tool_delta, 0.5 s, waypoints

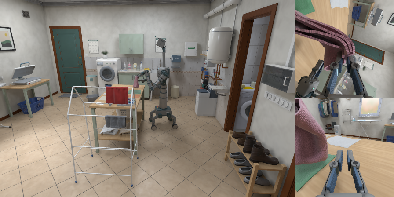R -199 743 3257, -89 0 -45, -45 0 89, 10. L -199 615 3102, -80 44 40, -48 -88 1, 9. Base. Camera 1711, 0 32 95, 100 0 0

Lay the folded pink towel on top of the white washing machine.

R500500499500500500500 L499500500500500500496 B445566656
